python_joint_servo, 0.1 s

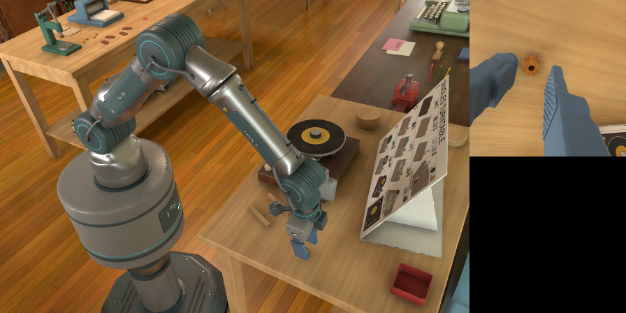R joints 18 42 96 15 43 -10, 603 -135 41, 6 17 -98, 32 93 18, 32. Torso joints 133. Base. Camera 663 -804 876, -25 73 -63, 97 24 -10
arm.servo_j([0.308, 0.729, 1.668, 0.267, 0.756, -0.175])
arm.gripper.move(0.032)
torso.move(0.133)
base.move(0.000, 0.000, 0.000)

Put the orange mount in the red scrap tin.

arm.servo_j([0.309, 0.735, 1.669, 0.262, 0.749, -0.173])
